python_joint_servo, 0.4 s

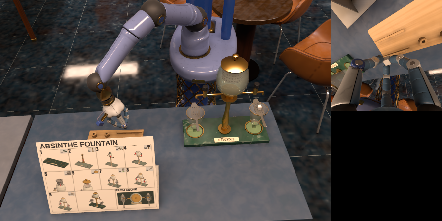R joints 25 55 -14 73 23 64 91, 528 -259 127, -4 23 -97, -75 -65 -12, 17, tips 0 -17 146, 14 8 146, -15 8 146. Torso joints 588. Base. Camera 1267 106 1065, -66 -15 -74, -17 98 -5
arm.servo_j([0.441, 0.953, -0.246, 1.282, 0.407, 1.124, 1.596])
arm.gripper.move(0.017)
arm.move_thumb(0.000, -0.017, 0.146)
arm.move_index(0.014, 0.008, 0.146)
arm.move_middle(-0.015, 0.008, 0.146)
torso.move(0.588)
base.move(0.000, 0.000, 0.000)

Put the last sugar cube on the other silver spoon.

arm.servo_j([0.336, 0.786, -0.238, 1.508, 0.415, 1.084, 1.648])
arm.gripper.move(0.002)
arm.move_thumb(0.000, -0.014, 0.145)
arm.move_index(0.012, 0.007, 0.145)
arm.move_middle(-0.012, 0.006, 0.145)
